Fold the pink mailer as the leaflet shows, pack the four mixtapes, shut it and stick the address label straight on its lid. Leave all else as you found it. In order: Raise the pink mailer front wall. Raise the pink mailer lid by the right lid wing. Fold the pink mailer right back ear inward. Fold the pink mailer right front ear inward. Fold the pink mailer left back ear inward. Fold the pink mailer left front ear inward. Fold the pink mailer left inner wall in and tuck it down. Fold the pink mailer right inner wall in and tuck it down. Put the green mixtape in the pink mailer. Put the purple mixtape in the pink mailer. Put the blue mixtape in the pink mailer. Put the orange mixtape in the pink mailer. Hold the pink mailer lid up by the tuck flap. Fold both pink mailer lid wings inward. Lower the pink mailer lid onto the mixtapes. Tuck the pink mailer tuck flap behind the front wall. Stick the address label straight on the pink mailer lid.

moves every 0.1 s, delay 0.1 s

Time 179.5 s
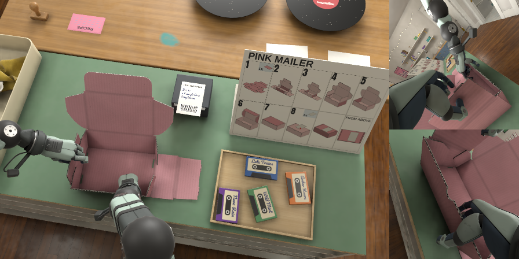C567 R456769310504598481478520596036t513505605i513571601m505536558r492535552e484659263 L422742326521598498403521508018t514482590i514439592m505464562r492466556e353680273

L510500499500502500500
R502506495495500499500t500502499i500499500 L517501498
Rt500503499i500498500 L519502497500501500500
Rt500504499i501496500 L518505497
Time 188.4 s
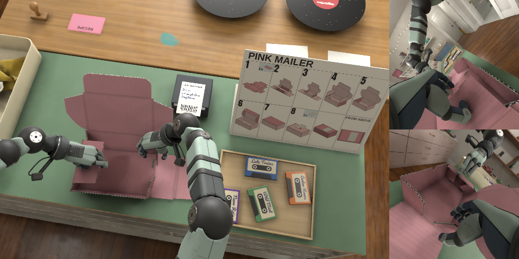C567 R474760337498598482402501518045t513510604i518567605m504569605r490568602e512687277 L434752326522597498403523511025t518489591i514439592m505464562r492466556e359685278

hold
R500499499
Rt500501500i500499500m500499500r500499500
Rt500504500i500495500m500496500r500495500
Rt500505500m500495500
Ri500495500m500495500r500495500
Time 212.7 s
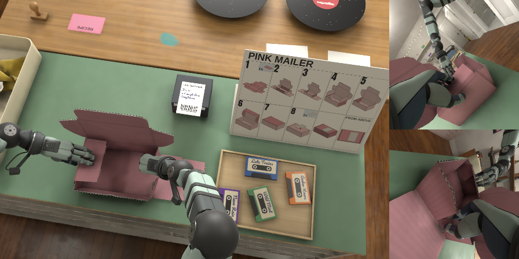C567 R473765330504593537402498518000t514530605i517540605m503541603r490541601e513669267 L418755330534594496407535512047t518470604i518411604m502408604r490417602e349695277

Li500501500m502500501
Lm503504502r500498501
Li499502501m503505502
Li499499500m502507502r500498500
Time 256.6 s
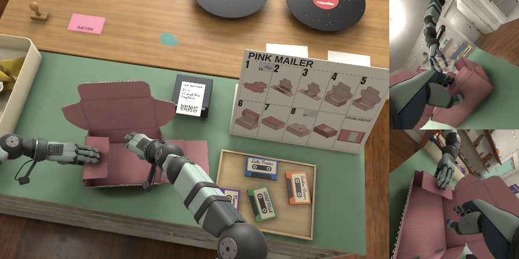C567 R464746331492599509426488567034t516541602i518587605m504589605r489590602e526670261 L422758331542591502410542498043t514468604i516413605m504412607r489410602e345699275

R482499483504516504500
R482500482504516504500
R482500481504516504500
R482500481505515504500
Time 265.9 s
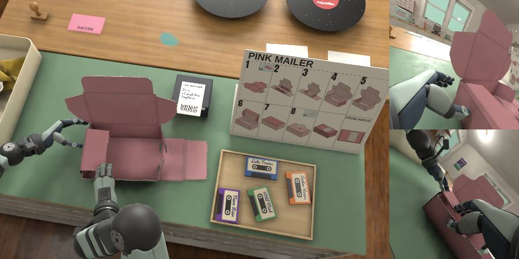C567 R439759315492591542484458589036t516541602i518591604m503590605r489590602e478668270 L418759355594530486487493401070t511496605i516413605m504414607r489410602e343724274

Ri500499501 L508500503500516499500
Rm501499501 L509500502500516500500
L509500501500514500500
Ri500498501m502500501 L508499499500510500500
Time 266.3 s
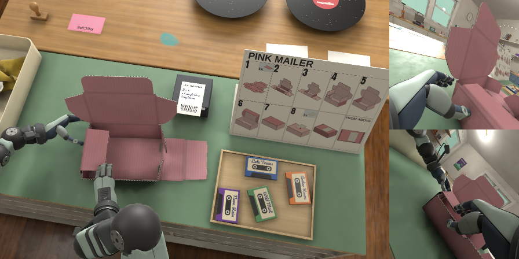C567 R439759315492591542484458589035t516541602i518589604m503589605r489590602e478668270 L421759356589530464465493407070t511496605i516413605m504414607r489410602e357725281

Ri499499501 L505499498500506500500
Rm501501500
Rm500501499
Ri499500500m499500499
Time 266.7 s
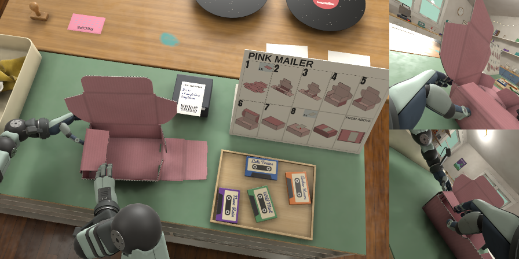C567 R439759315492591542484458589035t516541602i517588604m504590606r489590602e478668270 L422759356586529457457493410070t511496605i516413605m504414607r489410602e362726282

Ri500502499
R501500499i500503499 L501499497
R501500501i501503499 L501499495
R500499503i502504498 L501499493
R499499504i502502499 L501499491
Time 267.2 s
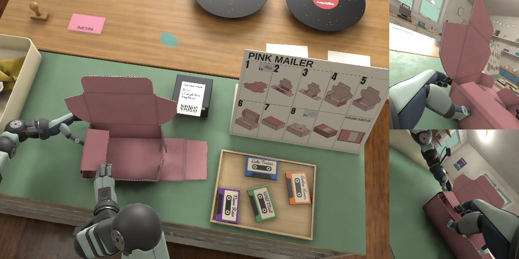C567 R439759315492591542484458589037t516541602i518591603m504590605r489590602e478668270 L422760355586529458458493410070t511496605i516413605m504414607r489410602e359725282

R498499504i500499501m500500501 L501498491
R498499504i499499501 L502498491
R498499505t501502498i498498501 L502499491
R498499504t500500498 L502500491t501501500
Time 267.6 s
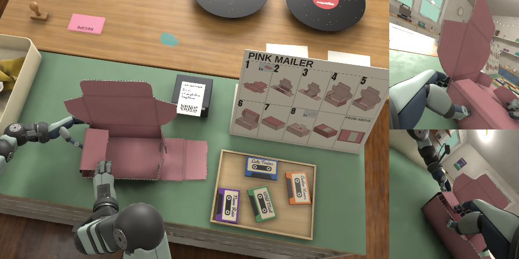C567 R439758317492591541484458589037t515540602i518590604m503590606r489590602e479669270 L422759352586529458458493410070t511496604i516412605m504414607r489410602e355724280

R499499503t500499499i500499500m500499500 L502500491t503501499
R499499502t500500498i501501500 L502500493t504503499
R500499501t501504497i502502500 Lt504504499
Rt501509495i502499501 Lt504503500
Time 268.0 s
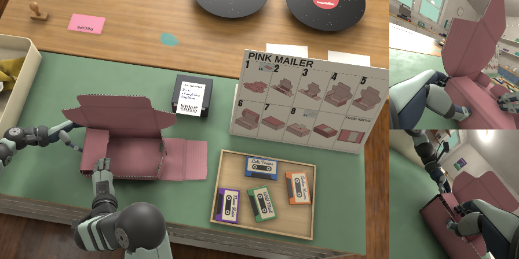C567 R438758319492591541484458589037t515539600i517589604m503589606r489590602e480669270 L422760349586529458458493410073t513498604i516412605m504413607r489410602e352724279

Rt502513493i501500500m500501499 Lt503500501
Rt502514494i499500500m500502499 Lt499498501
Rt501512496 Lt498495501
Rt500505500i498499500m500501500 Lt499493501
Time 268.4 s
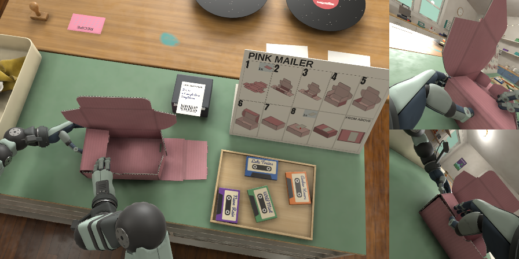C567 R438758319492591541484458589027t517551595i518590604m503590605r489590602e480669270 L422760349586529458458493410074t515499604i516412605m504413607r489410602e352724279

Rt498495505i498498500m500499500
Rt497484508i499497501 Lt501497501
Rt505485506i502499500 Lt501500500
Rt508482504i503494502 Lm500502501
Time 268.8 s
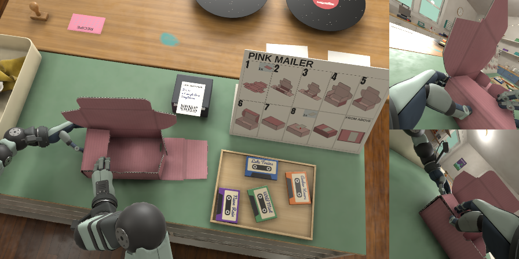C567 R438758319492591542484458589033t515544601i516589604m503590605r489590602e480669270 L422760349586529458458493410070t514495605i516412605m504413607r489410602e352724279

Rt510485501i504493502
Rt508492500i503493503
Rt501505498i502493502 Lt501499500
Rt497510499i499493502 Lt501497500
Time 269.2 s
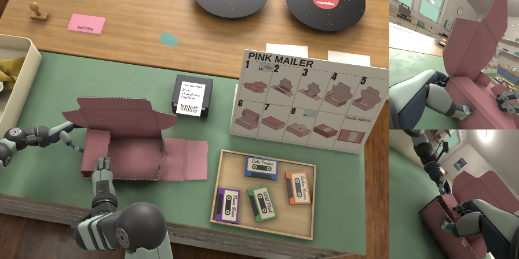C567 R438758319492591542484458589045t526529603i520584606m503590605r489590602e480669270 L422760349586529458458493410071t514496605i516413605m504413608r489410602e352724279

Rt494514498i497497501 Lt502496501
Rt494520493i495502499
Rt494523489i494509496 Lt502497500
Rt494520488i495512495 Lt502497500
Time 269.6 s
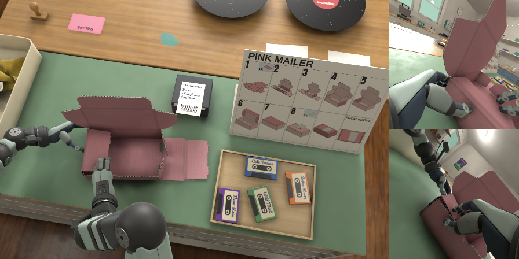C567 R438758319492591541484458589029t520544600i516582606m503590605r489590602e480669270 L422760349586529458458493410068t516493606i516413605m504413608r489410602e352724279

Rt496510492i499512495 Lt501497500
Rt497498498i504510496
Rt499486505i509508497
Rt515477511i503498501m500500501
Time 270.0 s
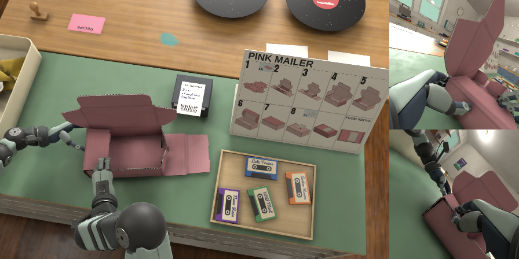C567 R438758319492591542484458589023t514555592i516592603m503590605r489590602e480669270 L422760349586529458458493410066t517491606i516412605m504413608r489410602e352724279

Rt515478509m501500501
R500500499t511486503
Rt505498500m501499501
Rt501506499
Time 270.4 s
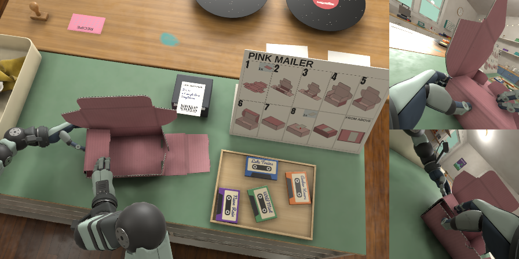C567 R438758319492591542484458589044t528533602i517589604m504590606r489590602e480669270 L422760349586529458458493410065t517490606i516412605m504413608r489410602e352724279

Rm500499500
Rt501512497i501501500m499500499
Rt501514495i501503499m499500498
Ri501504498
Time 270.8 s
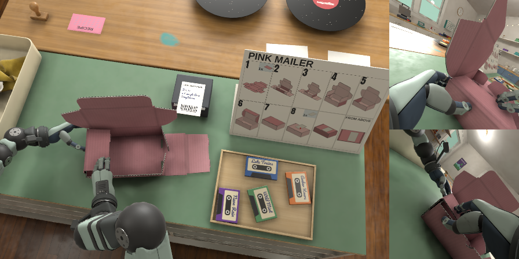C567 R438758319492591541484458589037t529540601i518589604m503590605r489590602e480669271 L422760349586529458458493410065t517490606i516412605m504413608r489410602e352724279

Ri501502499
Rm500499501
Ri500501499
hold
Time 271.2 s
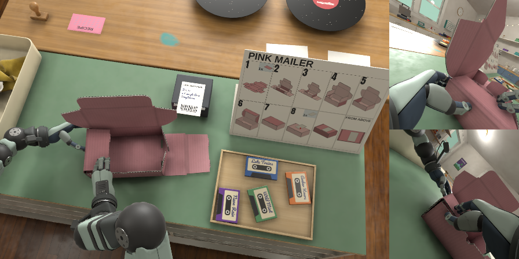C567 R438758319492591541484458589029t530548598i518590604m503590605r489590602e479669270 L422760349586529458458493410065t517490606i516412605m504413608r489410602e352724279

hold
R500500500497501500500
R500500500495502499500
R499500501492502499500
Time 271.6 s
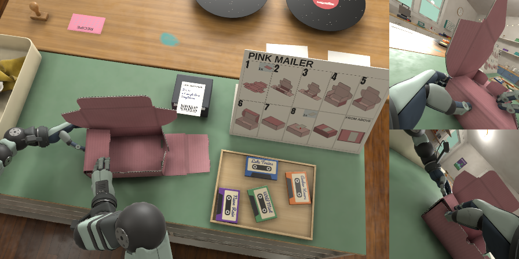C567 R437758319493592539485460590028t530548598i518589604m503589605r489590602e480668270 L422760349586529458458493410065t517490606i516412605m504413608r489410602e352724279

R499501502490503498500
R499501502490503498500
R499500502490503499500
R500500502489502499500
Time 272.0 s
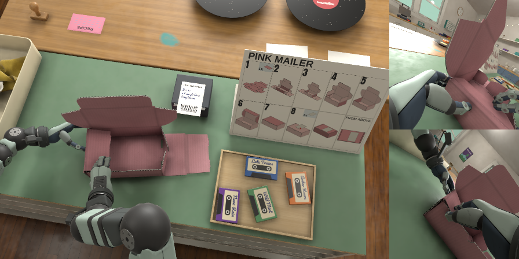C567 R437759320496596527487473595027t530549597i518589604m503589605r489590602e483667270 L422760349586529458458493410065t517490606i516412605m504413608r489410602e352724279

R501501501488501498500
R501501501489500498500
R500500501489500499500
R500501501488500499500
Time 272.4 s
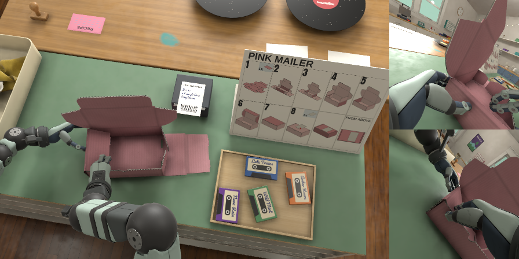C567 R437759320499599511488489599027t530549597i518589604m503589605r489590602e486667270 L422760349586529458458493410065t517490606i516412605m504413608r489410602e352724279

R500502501488500499500
R500502501489500498500
R500501501489500498500i500499500m500501500
R500501501490500499500
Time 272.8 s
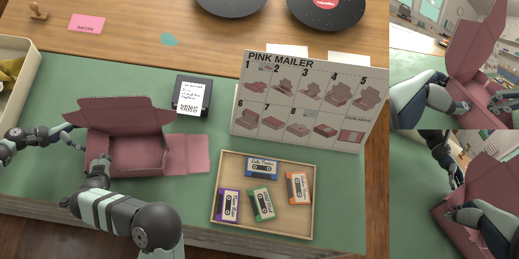C567 R436759320501600495488505599028t530548598i517589604m503589605r489590602e487668271 L423760349586529458458493410065t517490606i516412605m504413608r489410602e352724279

R500501500493500499500i501501500
R500501499496500499500i502505498
Ri503507498
Ri503506497
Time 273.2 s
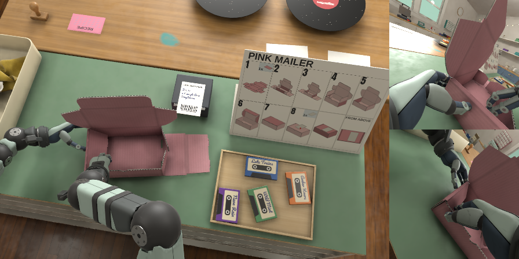C567 R436759320502599486488514598029t530548598i518589604m503590605r489590602e486669271 L422760349586529458458493410065t517490606i516412605m504413608r489410602e352724279

hold
hold
hold
R500501500500500503500
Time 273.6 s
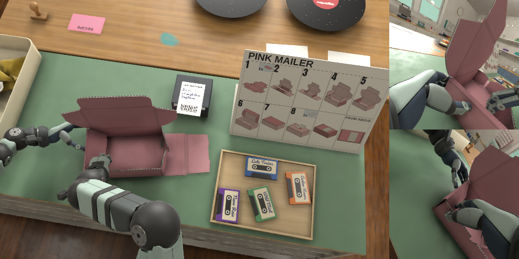C567 R436759320502599486488514598030t530549598i519593602m503590605r489590602e486669271 L422760349586529458458493410065t517490606i516412605m504413608r489410602e352724279

R500502501499500506500
R501504501499500508500
R500505500499500510500 L503499498
R499505500498499511500 L504499499
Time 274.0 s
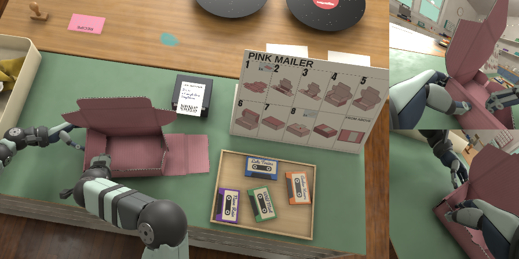C567 R436760321493599485487514598031t530548598i519594602m503590605r489590602e493671273 L422760349586529458458493410065t517490606i516412605m504413608r489410602e352724279

R498504501497499512500
R498503501497499512500 L504499498
R499502500496499511500 L504499498
R498502500496500509500i499494503
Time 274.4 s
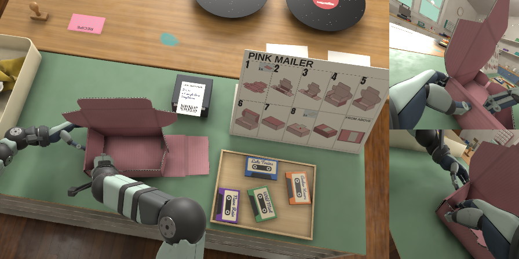C567 R435761321477595481483516597032t530547598i519594602m503590605r489590602e501675274 L423760350586529458458493410065t516490606i516412605m504413608r489410602e353724279

R498501500497500507500i498494503 L503500498
Ri498494503
Ri499493502
Ri501492503
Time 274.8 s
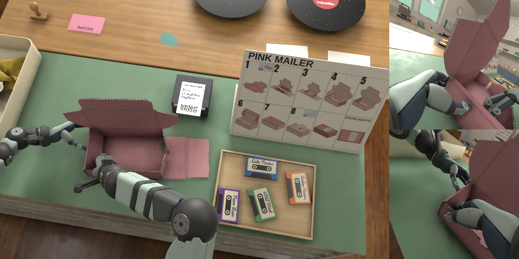C567 R434762321470593477482518597030t529547598i516590604m503590605r489590602e504677275 L423760350586529458458493410065t517490606i516412605m504413608r489410602e353724279

Ri502493502
Ri504493502
R499501499500500501500
R498501500
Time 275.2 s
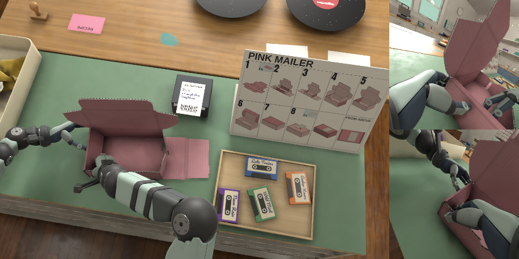C567 R434762321470593477482518597026t530547598i518582606m503590605r489590602e504677275 L423760350586529458458493410065t517490606i516412605m504413608r489410602e353724279

R498501500500501502500 L502499498
R496501500500502503500
R496502501499502503500
R496502501499502502500
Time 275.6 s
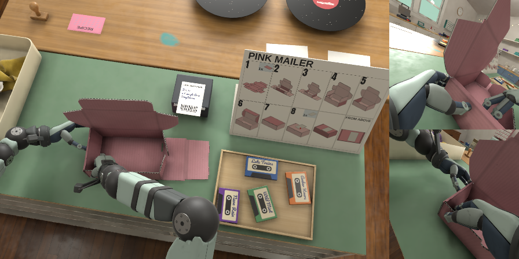C567 R433762321466591477483518597026t530546599i519580607m503590605r489590602e505678275 L423760350586529458458493410065t516490606i516412605m504413608r489410602e353724279

R496502501500501502500
R496502501500501502500e501509504
R496502501500501503500e502509504
hold
